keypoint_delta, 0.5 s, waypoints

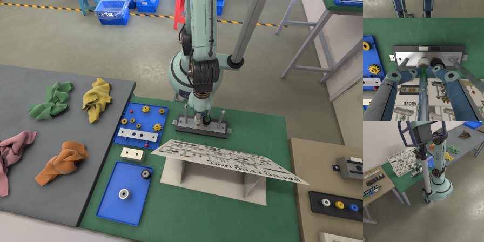R 58 613 363, 0 100 0, 76 0 -65, 11, tips 0 -13 145, 12 7 146, -12 7 146. Base. Camera 1484, -2 88 48, 100 3 0

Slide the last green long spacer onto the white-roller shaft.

R500500500491499508509499492t500493501i505502500m495502500 B500500500
